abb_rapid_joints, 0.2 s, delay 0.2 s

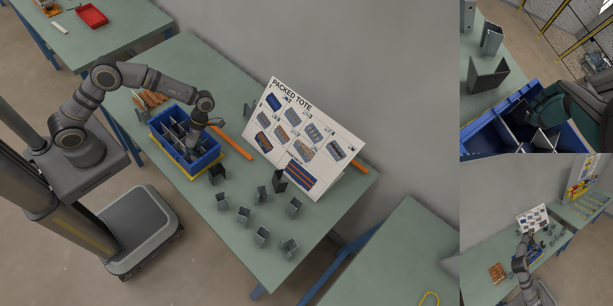R joints 12 43 -27 83 -5 80 135, 380 -271 99, 9 2 -100, -98 -19 -9, 12, tips 13 27 105, 18 51 105, 3 52 105. Torso joints 585. Base. Camera 78 -789 1031, 36 38 -85, 74 -68 0
MoveAbsJ [12.2,42.7,-26.8,83.2,-4.7,80.1,134.8], vmax, fine, tool0;
g_MoveTo 12.3;
Set_thumb [12.5,26.8,104.6];
Set_index [17.6,51.4,105.0];
Set_middle [3.1,52.0,105.5];
Set_torso [585.2];
Set_base [0.0,0.0,0.0];

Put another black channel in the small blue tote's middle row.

MoveAbsJ [11.9,41.4,-27.2,82.5,-5.1,82.1,134.4], vmax, fine, tool0;
Set_thumb [12.5,26.9,104.1];
Set_index [17.7,51.3,105.0];
Set_middle [3.2,52.4,105.5];
Set_base [0.2,0.1,0.0];
